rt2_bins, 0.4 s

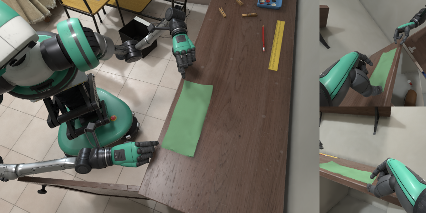R 565 299 827, -2 81 -59, 49 52 70, 7, tips 15 31 124, 15 62 125, 6 44 74, -10 40 66, -22 39 60. L 370 515 866, 56 -16 -81, -78 24 -58, 44, tips 15 -7 124, 15 -88 125, 6 -44 75, -10 -40 66, -21 -39 59. Camera 780 285 1454, -46 14 -88, 42 90 -8

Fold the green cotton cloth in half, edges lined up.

0 128 128 128 128 128 128 237 128 128 128 128 128 128 128 128 128 128 128 128 128 128 128 169 105 126 145 167 98 76 128 136 128 128 121 127 128 128 128 128 128 128 128 128 128
